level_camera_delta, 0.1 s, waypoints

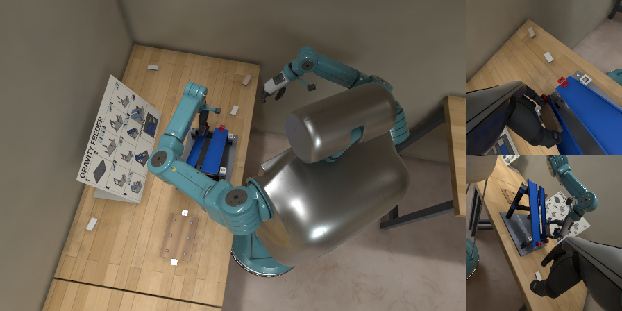R 201 1072 654, 0 100 0, -96 0 -27, 21, tips 15 22 125, 15 73 125, 6 43 74. L -70 1151 559, -8 83 -55, -14 -55 -82, 37, tips 15 -10 125, 15 -80 126, 6 -45 62. Base. Camera 1282, 4 93 36, 100 -5 0

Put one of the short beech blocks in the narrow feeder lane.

R499500500500500500501t500500500i500500500m500500500 L501501499500500500485t500491500i501509499m500500500 B500500500
